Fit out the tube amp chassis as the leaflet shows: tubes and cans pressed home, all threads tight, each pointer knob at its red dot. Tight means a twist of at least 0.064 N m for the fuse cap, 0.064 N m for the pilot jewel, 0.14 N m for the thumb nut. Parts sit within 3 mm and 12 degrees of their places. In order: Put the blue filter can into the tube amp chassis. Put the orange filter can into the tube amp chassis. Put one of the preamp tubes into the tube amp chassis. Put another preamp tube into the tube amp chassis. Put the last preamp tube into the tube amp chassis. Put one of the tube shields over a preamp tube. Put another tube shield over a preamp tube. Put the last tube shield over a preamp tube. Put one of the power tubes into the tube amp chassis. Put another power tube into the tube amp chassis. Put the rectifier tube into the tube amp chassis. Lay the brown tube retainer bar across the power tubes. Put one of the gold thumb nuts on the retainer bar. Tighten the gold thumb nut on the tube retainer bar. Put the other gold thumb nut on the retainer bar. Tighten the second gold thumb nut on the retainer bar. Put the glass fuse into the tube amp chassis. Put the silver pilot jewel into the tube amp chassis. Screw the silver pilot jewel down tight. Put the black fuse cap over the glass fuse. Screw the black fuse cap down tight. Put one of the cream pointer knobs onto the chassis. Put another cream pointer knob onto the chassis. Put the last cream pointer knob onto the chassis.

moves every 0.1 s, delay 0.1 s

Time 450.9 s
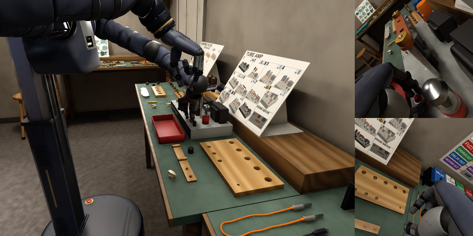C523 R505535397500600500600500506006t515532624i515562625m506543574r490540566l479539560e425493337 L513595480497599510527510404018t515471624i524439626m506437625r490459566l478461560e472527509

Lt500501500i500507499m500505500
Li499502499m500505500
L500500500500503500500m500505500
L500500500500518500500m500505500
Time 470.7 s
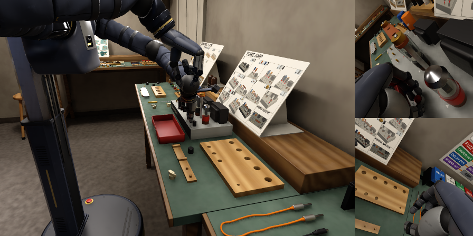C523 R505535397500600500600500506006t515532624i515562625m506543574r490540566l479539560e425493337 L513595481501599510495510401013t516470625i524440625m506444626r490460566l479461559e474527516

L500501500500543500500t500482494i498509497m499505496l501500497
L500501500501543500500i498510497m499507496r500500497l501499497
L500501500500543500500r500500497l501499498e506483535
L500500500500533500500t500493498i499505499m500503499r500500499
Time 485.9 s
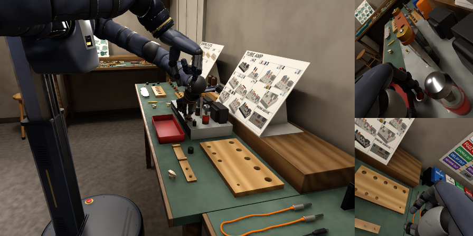C523 R505535397500600500600500506006t515532624i515562625m506543574r490540566l479539560e425493337 L512596480496599510525510404014t499468623i525438627m506440626r490460566l478461559e472528508

L507499503500532499500t516490501m500505500
L505500505500540498500t516489500m500506499
L504500505500542498500t514489500m500503500e505503537
L504500504500542499500t513483497i499506498m500502498r500499500e503503537
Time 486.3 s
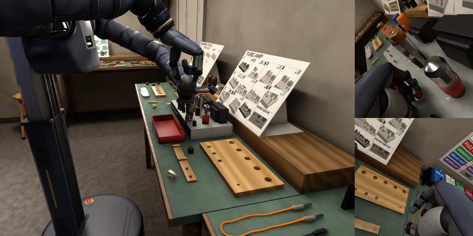C523 R505535397500600500600500506006t515532624i515562625m506543574r490540566l479539560e425493337 L512596480500600510487510401014t502469625i524434626m506446626r490460566l478461559e474528518

L504500502501542499500t512476494i499509497m500504497r500499497l501499498
L504500502501543498500t510471491i499511497m500505496r500500497l501499497
L504500502500540499500t510473491m500505497r500500498l501500498
L504500501500526499500t508481494i499508498m500500499
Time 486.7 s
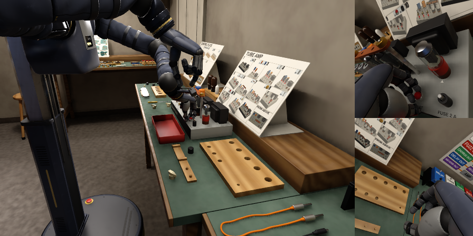C523 R505535397500600500600500506006t515532624i515562625m506543574r490540566l479539560e425493337 L512595480506599508432510428012t508468626i524435626m506448624r490460563l479460557e476526533

L505500501500510499500t506496498i499502499m500488503r500500502l500500502
Lt504507498i499498499m500486502l500500502
Lt504507498i499497499m500484502r500500502
Lt505507499m501481504r500500502l500500501
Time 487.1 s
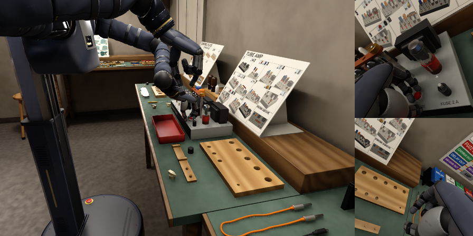C523 R505535397500600500600500506006t515532624i515562625m506543574r490540566l479539560e425493337 L512595481508600506417510445015t511470625i524434626m505446622r490460564l479461558e476524539

Lt504504499m501489502r500500501
Lm501496501
L500500500500497499500m500502500
L500501499500483500500t501499500e499506484
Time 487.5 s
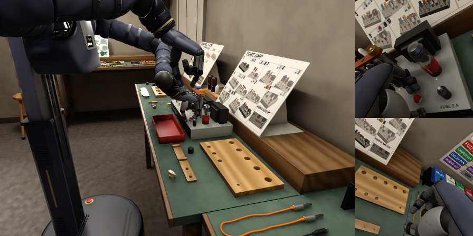C523 R506535397500600500600500506006t515532624i515562625m506543574r490540566l479539560e425493337 L513595481508599506417510445033t516478624i524431625m507428626r490460566l478461559e476524539

L501501499500467500500t500498501
L501500499500459500500t501497501
L502501499500457500500t503495500e493514464
L502501499500457500500t505494500
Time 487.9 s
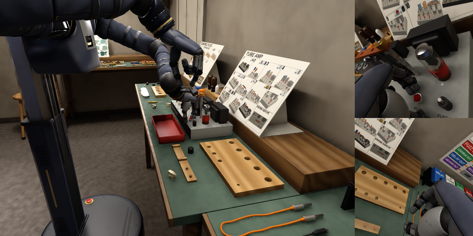C523 R505535397500600500600500506006t515532624i515562625m506543574r490540566l479539560e425493337 L513595480506600508445510417034t512480624i523431625m506431626r490460566l478461559e475529529

L503501500501457499500t509493500e494502462
L504501501501457499500t513493500e497492462
L506500501501459499500t513492501i500503501m500505500e497488463
L507500502500473499500t513493501i500504500m500506499e498492477
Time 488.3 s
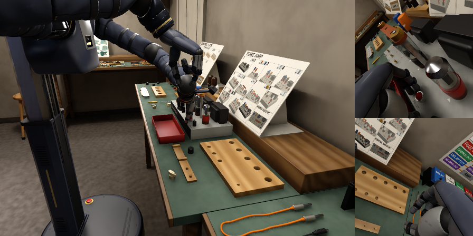C523 R505535397500600500600500506006t515532624i515562625m506543574r490540566l479539560e425493337 L512596480499599510503510401030t502476623i523431625m506431626r490460566l478461559e473530514

L508499503500489498500t515494502i500505500m500506500
Lt515494502i500506500m500506500
L507499504500501498500t516494502m500505500
L507499503500515498500t517492502m500506500
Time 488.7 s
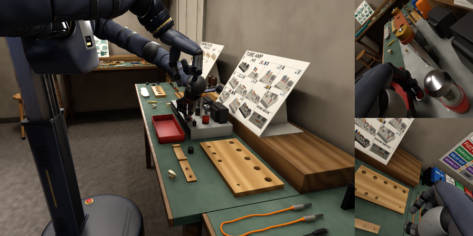C523 R505535397500600500600500506006t515532624i515562625m506543574r490540566l479539560e425493337 L512596479496599510525510404019t498471623i524436626m506438626r490460566l478461559e472528508

L507499503500532498500t517490501i500500499m500506499
L505500504500540499500t516489501m500505500
L504500505501542499500t514486500m500505500e504503536
L504500504501542499500m500505500e500508537
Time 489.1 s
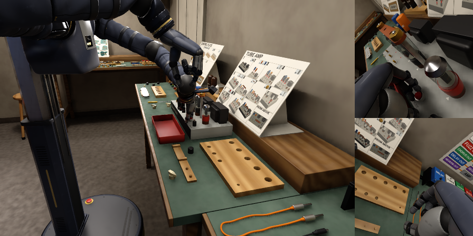C523 R505535397500600500600500506006t515532624i515562625m506543574r490540566l479539560e425493337 L512596479501600510486510401018t503473625i524434626m506445625r490460566l478461559e474528518

L504501503500542499500i500502500m500501500e501503539
L504501502500542499500t508483496i499505499m500502498r500500499e502495539
L504501502500540499500t507480495i499506499m500502498r500500498l501500498e503489537
L505501501500526499500t504486496i499504499m500497499l501500499
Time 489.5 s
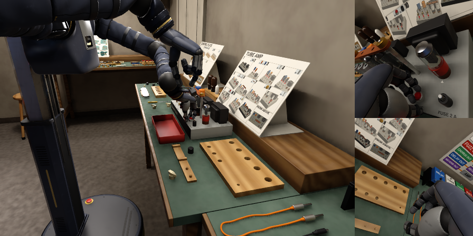C523 R505535397500600500600500506006t515532624i515562625m506543574r490540566l479539560e425493337 L512595480506600507432510427014t511470626i524434626m506449625r490460566l478461559e475529534

L505501500t503497498i500500499m500488501r500499500l501500500
Lt501504498i500498499m500488501r500500502l500500502
Lt502505498i500497500m501485502
Lt503505498m501485501
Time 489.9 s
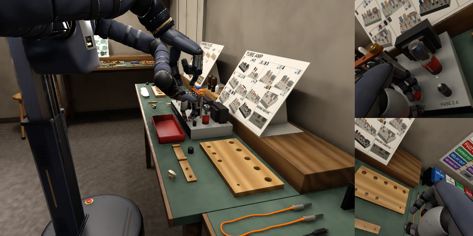C523 R505535397500600500600500506006t515532624i515562625m506543574r490540566l479539560e425493337 L512595481508600506417510444019t513472625i524433625m506442624r490460565l479461559e475526540

Li500499500m501491501
Lm500497501
Lt503500500m500501500
Lt502499500
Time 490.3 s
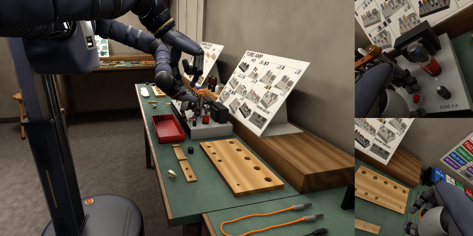C523 R505535397500600500600500506006t515532624i515562625m506543574r490540566l479539560e425493337 L513595480508599506417510445032t515477623i524431625m507429626r490460566l479461560e475526540

hold
Lt501498501m500501500
hold
L500500500500498500500t501497501
L501501500500483500500
L502501500500467499500
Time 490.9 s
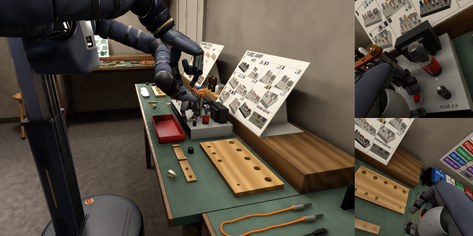C523 R505535397500600500600500506006t515532624i515562625m506543574r490540566l479539560e425493337 L513595481508599506419510442031t515477625i524431625m507431625r490460566l479461560e475526540

L502501500501459499500e494515462
L503501499501457500500t505496500
L503501499500456500500t508495500e494506461
L504501501500456499500t511494499e499494462
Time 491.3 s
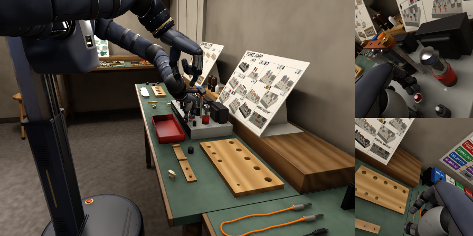C523 R505535397500600500600500506006t515532624i515562625m506543574r490540566l479539560e425493337 L513595480503599510465510407032t507478624i524431625m507431625r490460566l479461560e473532526

L505500501500457499500t515494499e501485462
L506500501501459498500t515490500i500504500m500504500e499485464
L507499501501473498500t514493501m500505500e498490476
Li500504500m500505500
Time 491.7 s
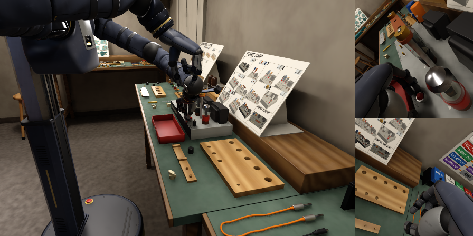C523 R505535397500600500600500506006t515532624i515562625m506543574r490540566l479539560e425493337 L511596480496599510521511403024t500472622i524433625m507433625r490460566l479461560e472529510

Lt516496502i500505500m500505500
L508498504500498498500t516496502m500505500
Lt516495502i500505500m500505500
Lt517493502i500499500m500505500
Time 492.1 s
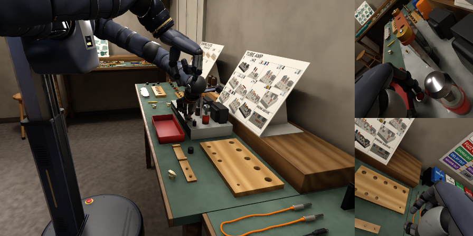C523 R505535397500600500600500506006t515532624i515562625m506543574r490540566l479539560e425493337 L512596480496599510525511404017t498470622i524437626m507440625r490460566l479461560e472528508

Lt517492502i500499500m500505500
Lt517491502m500505500
Lt517490502m500505500
Lt517489501m500505500
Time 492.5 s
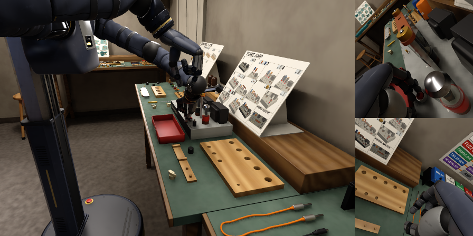C523 R505535397500600500600500506006t515532624i515562625m506543574r490540566l479539560e425493337 L512595479496599510525511404012t498468623i524436626m507446625r490460566l479461560e472528508

Lt517491500i499503499m500501499
L507501505500501498500t517486498i499506498m499502498r500500498l500500499
L507500505500516498500t518480496i499509498m499504497r500500497l500500497
L507500505501532499500t518477494i499511497m499506497r500500497l501500497
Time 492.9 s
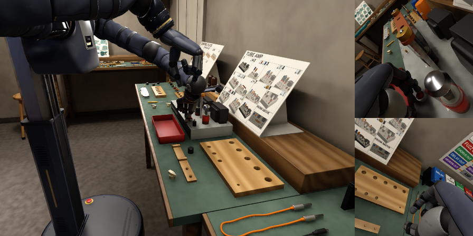C523 R505535397500600500600500506006t515532624i515562625m506543574r490540566l479539560e425493337 L512595479497599510522510403008t499465623i524436626m506449624r490460565l479461559e472528509

L503501503501541500500r500500497
L503501502500542499500i498509497r500500497l501499498e504503536
L503500501500542499500r500500497l501500498e500508538
L504500500500543499500r500500497l500500498
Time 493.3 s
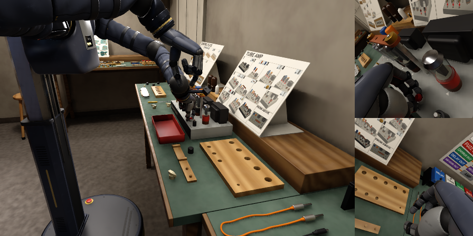C523 R505535397500600500600500506006t515532624i515562625m506543574r490540566l479539560e425493337 L513596481503599510465511407000t507459623i524439625m505449624r490460562l479460556e474528522

L503501500500543500500r500500497l500500498e502495539
L503500499499540500500t507488496i499506498m500504498
L502500498499526500500t502496499i500502499m500502499r500500501l501500500
Lt500501500i500499500m500499500l501500501
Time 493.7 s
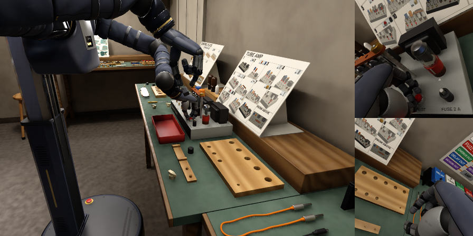C523 R505535397500600500600500506006t515532624i515562625m506543574r490540566l479539560e425493337 L513595481508599507419511442001t507460623i523439625m506449624r490460559l479460554e475527538

Lt500502500i500498500m500498500
Lt501503500i500496500m500496500l500500501
Lt501505500i500495500m500495500
Lt506515501i500490500m500485500r500500502l500500502
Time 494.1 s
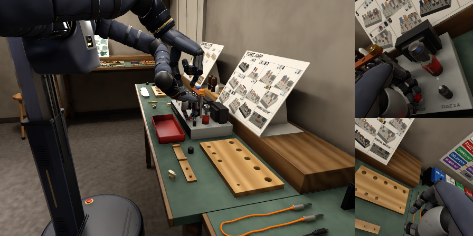C523 R505535397500600500600500506006t515532624i515562625m506543574r490540566l479539560e425493337 L513596481509599506417511445005t506462623i524436625m505447624r490460561l479460555e475526540

Lt509517501i500493500m501481501l500501502
L500501498500501500500t511516501i500498500m501481501r500500502l500501504
Lt509512501i500503500m501494501r500500502l500501502
L499502500500497500500t507509501i500503500m500502501r500500502l500500502
